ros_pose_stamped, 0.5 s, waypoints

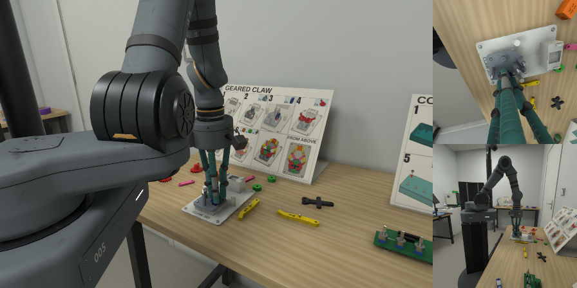R 264 324 52, 3 0 -100, 1 100 0, 19. Base. Camera 324 -262 399, -9 94 -34, 100 8 -4
pose: {position: {x: 0.2636, y: 0.3236, z: 0.0524}, orientation: {x: 0.007, y: 1.000, z: -0.001, w: 0.015}}
gripper: {position: 0.0185}
base: {forward: 0.0000, left: 0.0000, turn_left: 0.000}

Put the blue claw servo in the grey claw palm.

pose: {position: {x: 0.2656, y: 0.3232, z: 0.0431}, orientation: {x: 0.007, y: 1.000, z: 0.000, w: 0.001}}
gripper: {position: 0.0075}
